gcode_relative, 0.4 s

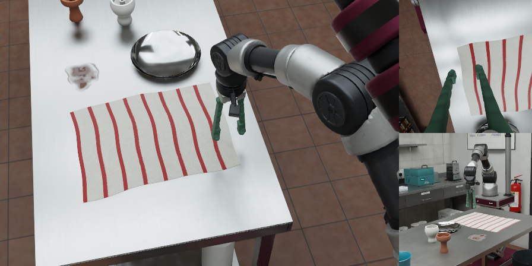R 597 250 967, -1 -1 -100, -8 100 -1, 50. Camera -240 503 2044, 61 -13 -78, -21 -98 0

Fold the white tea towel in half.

G91 G1 X0.9 Y3.9 Z-26.0
